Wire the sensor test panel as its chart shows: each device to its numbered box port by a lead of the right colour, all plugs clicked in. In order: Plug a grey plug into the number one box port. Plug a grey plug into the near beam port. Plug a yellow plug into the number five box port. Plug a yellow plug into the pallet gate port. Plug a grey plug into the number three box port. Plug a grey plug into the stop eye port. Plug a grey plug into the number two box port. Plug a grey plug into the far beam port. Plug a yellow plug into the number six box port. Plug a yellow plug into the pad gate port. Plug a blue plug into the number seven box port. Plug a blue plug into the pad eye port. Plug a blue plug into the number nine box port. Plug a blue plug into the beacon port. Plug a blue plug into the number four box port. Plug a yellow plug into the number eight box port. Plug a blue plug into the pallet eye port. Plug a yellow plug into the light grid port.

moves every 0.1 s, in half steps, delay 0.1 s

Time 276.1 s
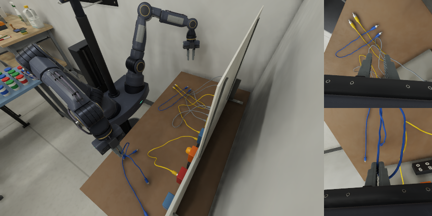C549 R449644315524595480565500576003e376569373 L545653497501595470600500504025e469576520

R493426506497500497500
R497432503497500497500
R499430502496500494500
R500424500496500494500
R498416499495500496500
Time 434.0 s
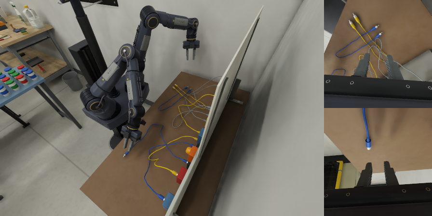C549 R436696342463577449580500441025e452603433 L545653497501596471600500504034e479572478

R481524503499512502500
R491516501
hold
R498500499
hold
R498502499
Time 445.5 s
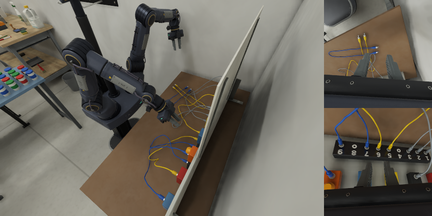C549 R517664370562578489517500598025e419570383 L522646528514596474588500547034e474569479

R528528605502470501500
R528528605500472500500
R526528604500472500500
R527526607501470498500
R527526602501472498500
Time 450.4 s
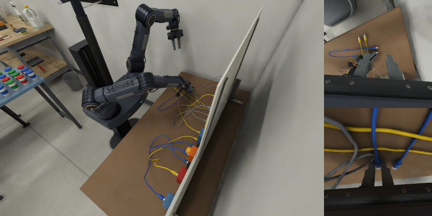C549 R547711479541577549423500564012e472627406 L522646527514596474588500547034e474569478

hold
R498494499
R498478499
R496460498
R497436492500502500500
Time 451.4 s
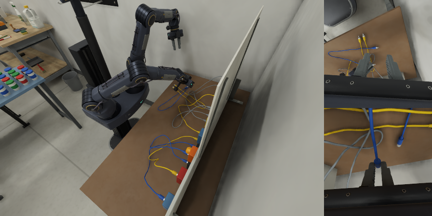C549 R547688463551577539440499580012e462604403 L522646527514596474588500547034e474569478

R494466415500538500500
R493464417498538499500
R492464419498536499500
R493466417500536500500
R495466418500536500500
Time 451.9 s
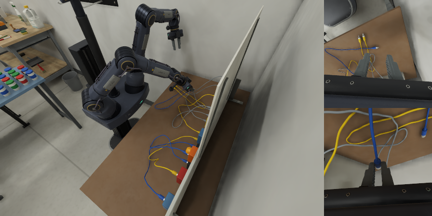C549 R545679440561577519471499596012e451589406 L522646527514596474588500547034e474569478

R494464415498536499500
R491466418497536501500
R491466416500536500500
R491466416500538500500
R490466414500538500500
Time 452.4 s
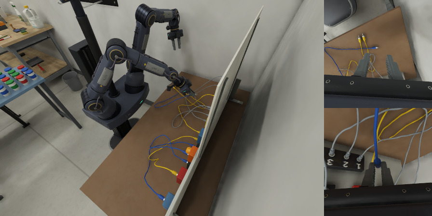C549 R543670418564577497506499600012e442582412 L522646527514596475588500547034e474569478

R490466416500536500500
R489470417498536499500
R490478416498538499500
R489486417500536500500
R491502418500534500500
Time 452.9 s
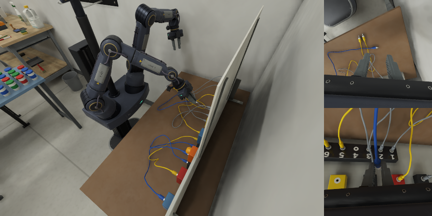C549 R541665395559577476539499592012e438581415 L522646527514596475588500547034e474569478

R492518425500532500500e520520508
R500538444498524499500e532528507 Le496498505
R505556461497514501500e540534508
R511560479e540536508
R512560488
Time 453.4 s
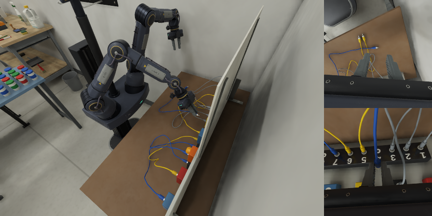C549 R542677383554577466553501585012e447588417 L522646527514596474588500547034e473569479

R512558492501500498500
R512560492
R514556488
R516550487
R521530485
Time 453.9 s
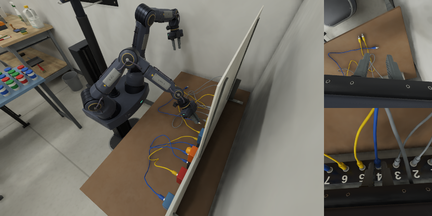C549 R548694380554577466553500585012e456599418 L522646527514596475588500547034e473569479

R521510485
R513502490
hold
R498496499
hold
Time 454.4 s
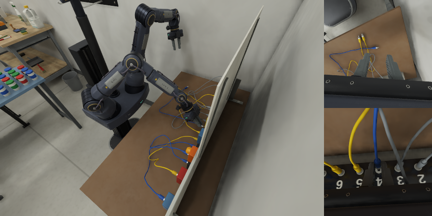C549 R550694378554577466553500585012e459601415 L522646527514596474588500547034e473569479

hold
hold
R504498495
R509498493500502500500
R512500492
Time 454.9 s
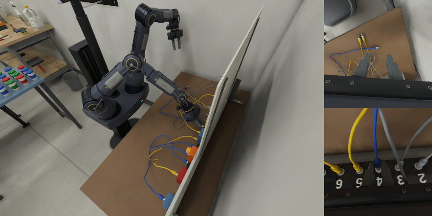C549 R552694378554577466553500585012e459602415 L522646527514596474588500547034e473569479

R512498492
R511498489
R514498488
R516498487
R519498486
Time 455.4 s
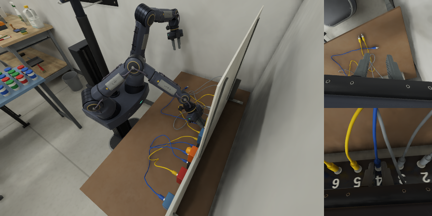C549 R555694376553578466553501585012e461604412 L522646527514596474588500547034e473569479

R519498486
hold
R507496494
R502496496
R498496499
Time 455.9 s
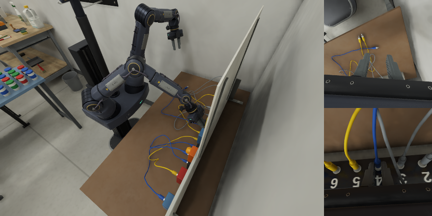C549 R555695375553578466553500585012e461604411 L522646527514596475588500547034e473569479

R495496502
hold
hold
hold
hold
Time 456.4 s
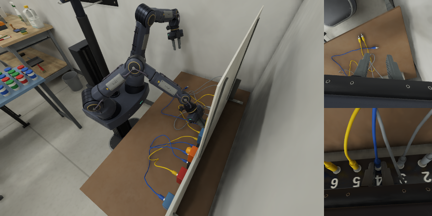C549 R555695376554577466553500585012e461604412 L522646527514596475588500547034e473569479

hold
hold
hold
hold
hold
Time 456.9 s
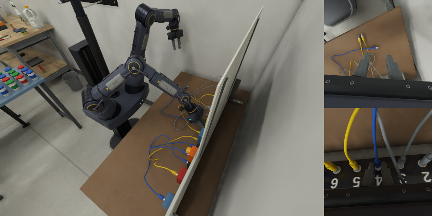C549 R555695376554577466553500585012e461604412 L522646527514596474588500547034e473569479

hold
hold
hold
hold
hold
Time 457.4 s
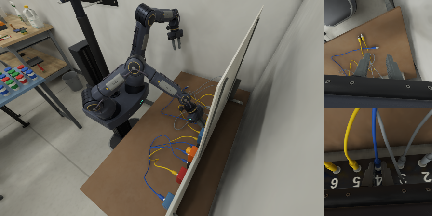C549 R555695376554577466553500585012e461604412 L522646527514596475588500547034e473569479

hold
hold
hold
hold
hold
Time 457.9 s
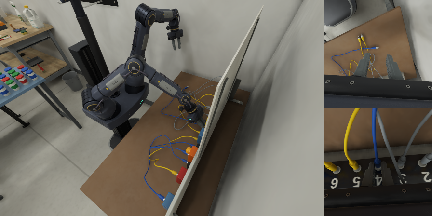C549 R555695376554577466553500585012e461604412 L522646527514596475588500547034e473569479

hold
hold
hold
hold
hold
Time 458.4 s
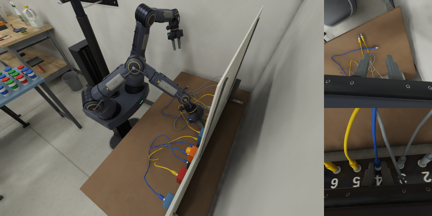C549 R555695376554577466553500585012e461604412 L522646527514596475588500547034e473569479

hold
hold
hold
hold
hold
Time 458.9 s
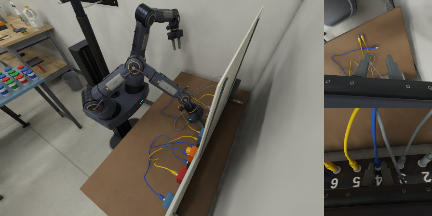C549 R555695376554577466553500585012e461604412 L522646527514596475588500547034e473569479

hold
hold
hold
hold
hold
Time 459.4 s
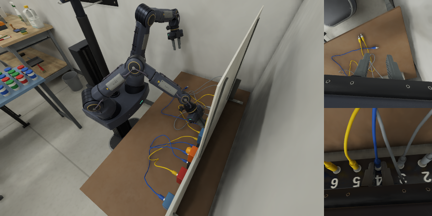C549 R555695376554577466553500585012e461604412 L522646527514596475588500547034e473569479

hold
hold
hold
hold
hold
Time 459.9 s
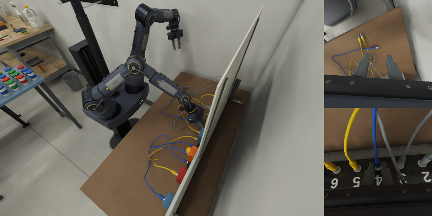C549 R555695376554577466553500585012e461604412 L522646527514596475588500547034e473569479

hold
hold
hold
hold
hold
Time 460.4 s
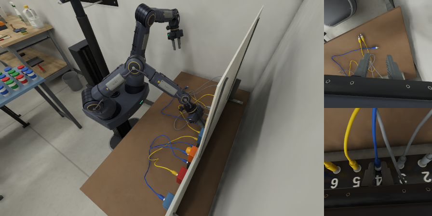C549 R555695376554577466553500585012e461604412 L522646527514596475588500547034e473569479

hold
hold
hold
hold
hold
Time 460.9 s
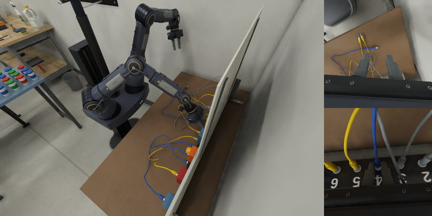C549 R555695376554577465553500585012e461604412 L522646527514596475588500547034e473569479

hold
hold
hold
hold
hold
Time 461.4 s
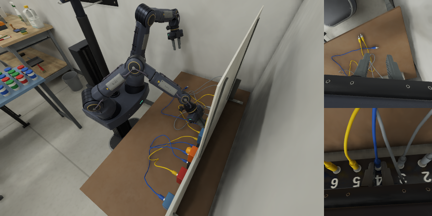C549 R555695376554577465553500585012e461604413 L522646527514596475588500547034e473569479

hold
hold
hold
hold
hold
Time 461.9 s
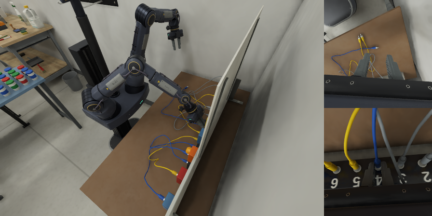C549 R555695376554577465553500585012e461604413 L522646527514596475588500547034e473569479

hold
hold
hold
hold
hold
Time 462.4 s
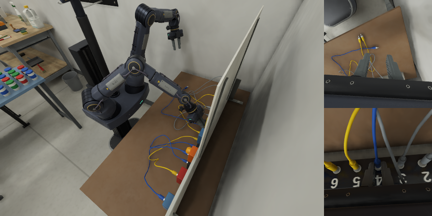C549 R555695376554577465553500585012e461604413 L522646527514596475588500547034e473569479

hold
hold
hold
hold
hold
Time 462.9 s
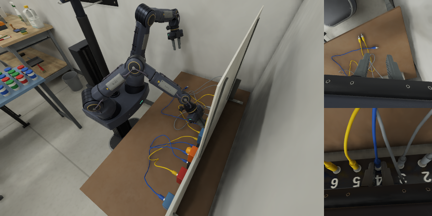C549 R555695376554577465553500585012e461604413 L522646527514596475588500547034e473569479

hold
hold
hold
hold
hold
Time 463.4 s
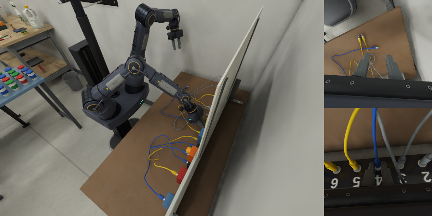C549 R555695376554577465553500585012e461604413 L522646527514596475588500547034e473569479

hold
hold
hold
hold
hold
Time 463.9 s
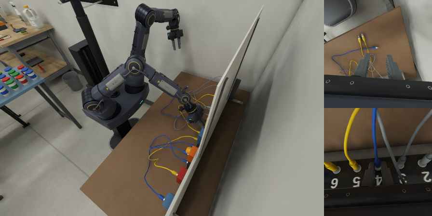C549 R555695376554577465553500585012e461604413 L522646527514596475588500547034e473569479

hold
hold
hold
hold
hold
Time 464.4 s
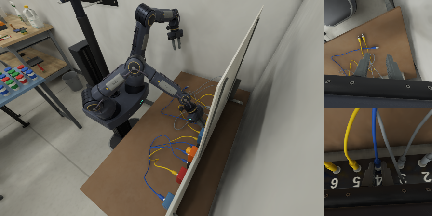C549 R555695376554577465553500585012e461604413 L522646527514596475588500547034e473569479

hold
hold
hold
hold
hold
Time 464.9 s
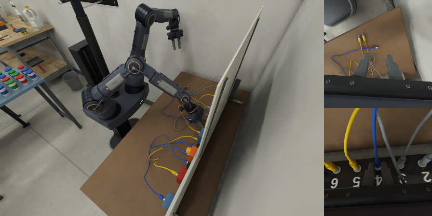C549 R555695376554577465553500585012e461604413 L522646527514596475588500547034e473569479

hold
hold
hold
hold
hold
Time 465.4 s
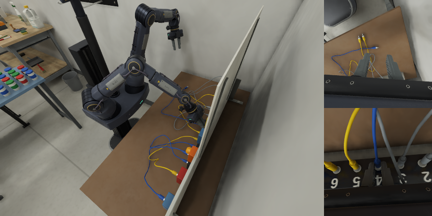C549 R555695376554577465553500585012e461604413 L522646527514596475588500547034e473569479

hold
hold
hold
hold
hold
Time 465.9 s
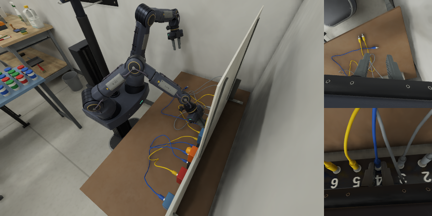C549 R555695376554577465553500585012e461604413 L522646527514596475588500547034e473569479

hold
hold
hold
hold
hold
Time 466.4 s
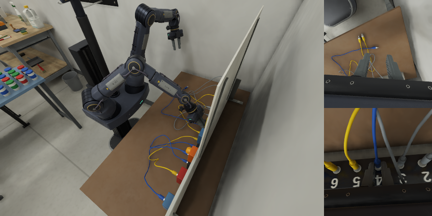C549 R555695376554577465553500585012e461604413 L522646527514596475588500547034e473569479

hold
hold
hold
hold
hold
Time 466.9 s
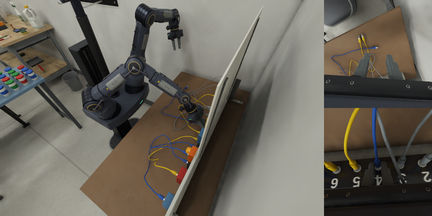C549 R555695376554577465553500585012e461604413 L522646527514596475588500547034e473569479

hold
hold
hold
hold
hold
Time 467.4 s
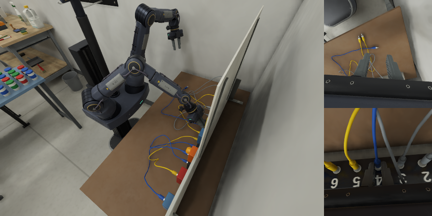C549 R555695376554577465553500585012e461604413 L522646527514596475588500547034e473569479

hold
hold
hold
hold
hold
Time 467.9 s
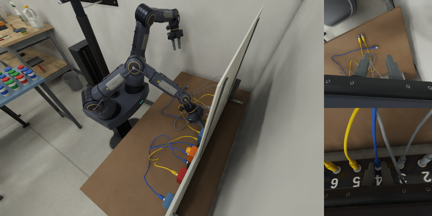C549 R555695376554577465553500585012e461604413 L522646527514596475588500547034e473569479

hold
hold
hold
hold
hold
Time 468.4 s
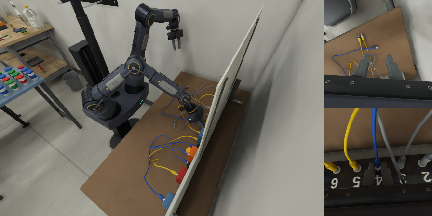C549 R555695376554577465553500585012e461604413 L522646527514596475588500547034e473569479

hold
hold
hold
hold
hold
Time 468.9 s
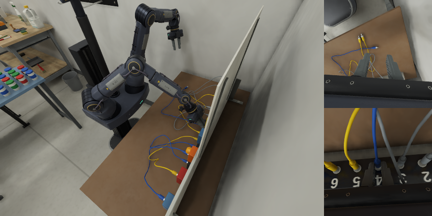C549 R555695376554577465553500585012e461604413 L522646527514596475588500547034e473569479

hold
hold
hold
hold
hold
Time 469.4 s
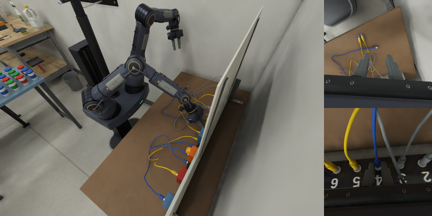C549 R555695376554577465553500585012e461604413 L522646527514596475588500547034e473569479

hold
hold
hold
hold
hold
